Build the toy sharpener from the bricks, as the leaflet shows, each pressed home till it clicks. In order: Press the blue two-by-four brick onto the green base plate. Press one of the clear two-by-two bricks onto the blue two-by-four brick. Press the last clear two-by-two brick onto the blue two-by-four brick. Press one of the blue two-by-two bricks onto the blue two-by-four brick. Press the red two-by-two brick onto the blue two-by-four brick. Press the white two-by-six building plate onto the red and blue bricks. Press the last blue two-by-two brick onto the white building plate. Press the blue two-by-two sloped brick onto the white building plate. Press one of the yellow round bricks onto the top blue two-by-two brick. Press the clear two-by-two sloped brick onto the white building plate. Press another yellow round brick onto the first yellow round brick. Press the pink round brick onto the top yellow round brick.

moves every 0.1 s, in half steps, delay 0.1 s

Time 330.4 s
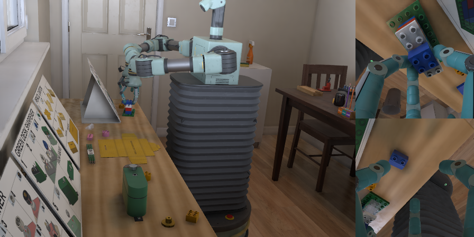C516 R437629811501600500594499534076t500454647i540523647m460523647e479561866 L446632760498600500400498497024t500537647i507491646m492492646e470572692

Lt500516500i528487500m474488501
Lt500519500i531485500m471486501
Lt500511500i523489500
Lt500502500i511495500
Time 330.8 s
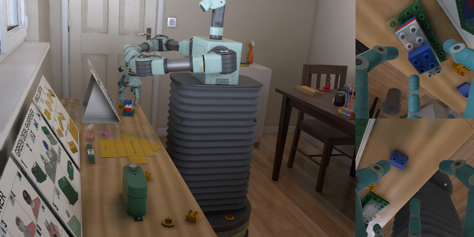C516 R437629811501600500594499534076t500454647i540523647m460523647e479561866 L446632760498600500400498497072t500555647i533479647m467480647e470572692

Lt500496500i504499500
Lt500494500
Lt500493500
Lt500494500
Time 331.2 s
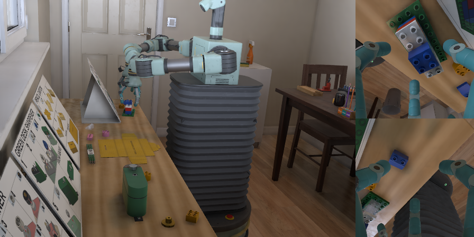C516 R437629811501600500594499534076t500454647i540523647m460523647e479561866 L446632760498600500400498497079t500551647i539477647m460477646e470572692

hold
hold
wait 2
L503484496
L503470494
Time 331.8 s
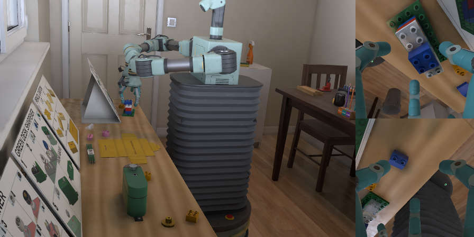C516 R437629811501600500594499534076t500454647i540523647m460523647e479561866 L446632760498600500400498497076t500546647i539477647m460477646e470572692

L502454490
L505446483500496500500
L509444463500490500500
L515450444500484498500e498482447
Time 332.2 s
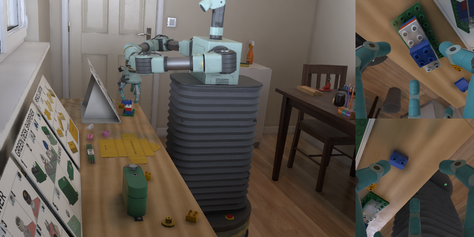C516 R437629811501600500594499534076t500454647i540523647m460523647e479561866 L446626758498600500400498497076t500546647i539477647m460477646e469568691

L520466420500478498500
L525482403500472498500
L527492391498470498500
L530492388498468498500
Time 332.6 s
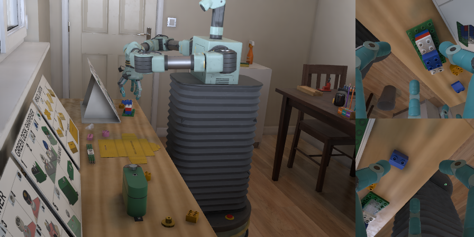C516 R437629811501600500594499534076t500454647i540523647m460523647e479561866 L449620747498600501401498485076t500546647i539477647m460477646e469566679

L528490389498468498500
L525488391500468498500
L519490392500468498500
L515494393500466498500e537512405
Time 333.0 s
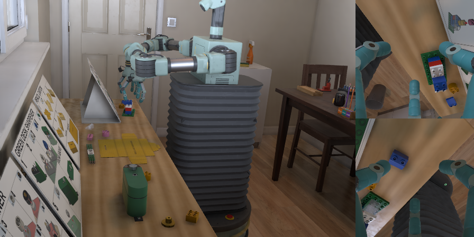C516 R437629811501600500594499534076t500454647i540523647m460523647e479561866 L454619729499600500406499467076t500546647i540477647m460477646e473566661

L506498395500464500500
L500502398500462500500
L491506400500462502500
L485506401502460502500
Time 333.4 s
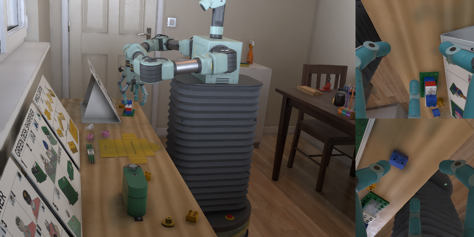C516 R437629811501600500594499534076t500454647i540523647m460523647e479560866 L455619711499600500414499449076t500546647i540477647m460477646e480568645

L484508403501458504500
L482508403501458504500
L477508410501458504500
L467510418501458504500
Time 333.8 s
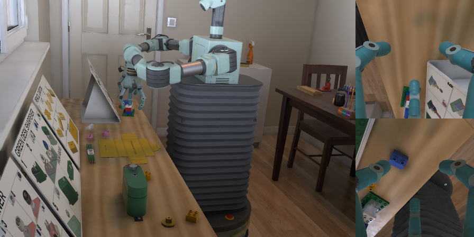C516 R437629811501600500594499534076t500454647i540523647m460523647e479560866 L452621695497600501429499430076t500546647i540477647m460477646e488570633

L454512434501458504500
L439514447501458504500
L423516467503458505500
L410516480503460505500
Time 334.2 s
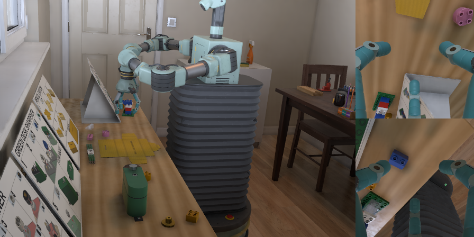C516 R437629811501600500594499534076t500454647i540523647m460523647e479560866 L445623683495600501448498414076t500546647i540477647m460477646e492572628

L404518489503460505500
L402516493502462502500
L402520501502468502500
L402522511502474502500
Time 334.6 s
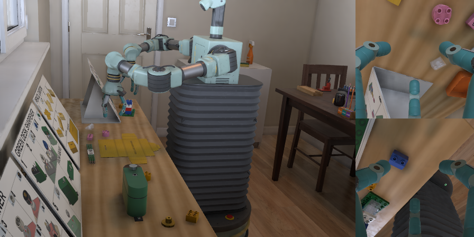C516 R437629811501600500594499534076t500454647i540523647m460523647e479560866 L429626680493600501470499405076t500546647i540477647m460477646e487574635

L411526519501484504500
L424526524
L443522521
L458516518
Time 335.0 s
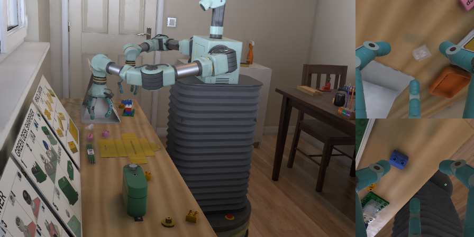C516 R437629811501600500594499534076t500454647i540523647m460523647e479560866 L413630682493600501481500402076t500546647i540477647m460477646e480575648

L476508510
hold
hold
hold
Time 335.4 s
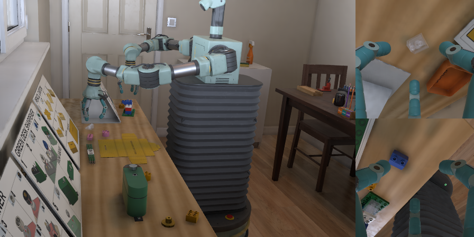C516 R437629811501600500594499534076t500454647i540523647m460523647e479560866 L407633685492600501481500402076t500546647i540477647m460477646e477575655

hold
Ri487492501m513492501
Ri492495504m508495504
Ri492495503m508495503
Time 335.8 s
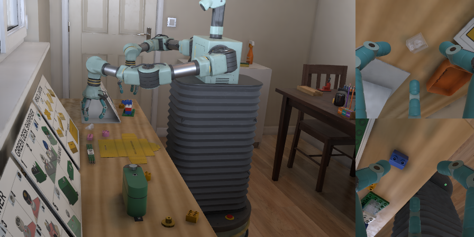C516 R437629811501600500594499534068t500454647i535520648m466520647e479560866 L407633685492600501481500402076t500546647i540477647m460477646e477575655

Ri490494502m510494502
Ri487493500m512493500
Ri486492499m513492499
Ri485492497m514492497
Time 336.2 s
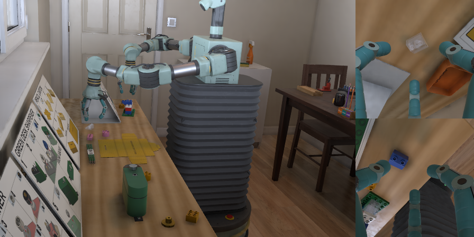C516 R437629811501600500594499534050t500454647i523513650m477513650e479560866 L407633685492600501481500402076t500546647i540477647m460477646e477575654

Ri488493497m513493497
Ri492495497
hold
hold
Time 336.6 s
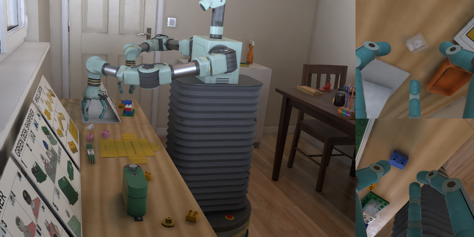C516 R437629811501600500594499534029t500454647i509505647m491506647e479560866 L407633685492600501481500402076t500546647i540477647m460477646e477575654

R501500496
R499504494
R498510489
R496514489
R494520487
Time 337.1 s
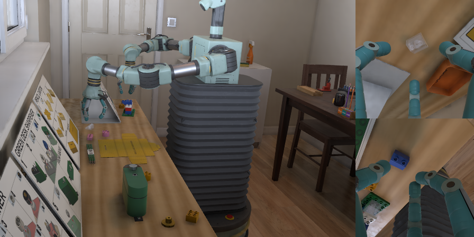C516 R436630810501600500594499534028t500454647i509505647m492505647e478561865 L407633685492600501481500402076t500546647i540477647m460477646e477575654

R493524484
R495528485
R495528485
R498528489
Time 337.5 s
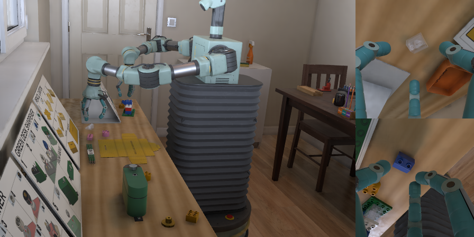C516 R435635808501600500594499534028t500454647i509505647m492505647e476563863 L407633685492600501481500402076t500546647i540477647m460477646e477575654

R499526494
R503520496
R502514498
R502506498
